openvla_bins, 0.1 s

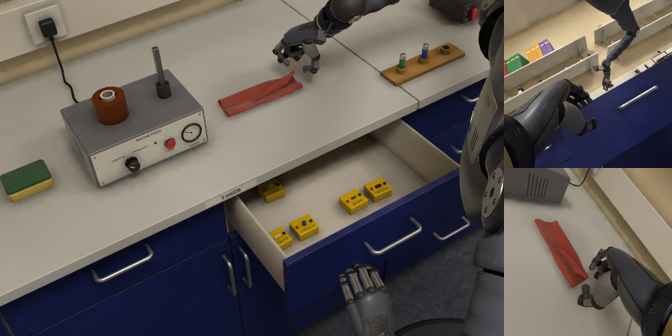R 106 -234 1499, 0 70 71, -88 -35 34, 20, tips 17 22 107, 17 71 108, 6 43 74, -10 40 66, -21 39 60. L 209 212 1180, -15 -38 91, 13 91 40, 32, tips 15 -23 124, 21 -70 125, 4 -70 125, -12 -70 122, -27 -72 109. Camera 1093, -7 -72 -69

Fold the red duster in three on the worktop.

127 127 129 126 116 116 52 128 128 128 128 128 128 128 128 128 128 128 128 128 128 128 128 128 128 128 128 128 83 128 128 128 128 128 128 128 128 128 128 128 128 128 128 128
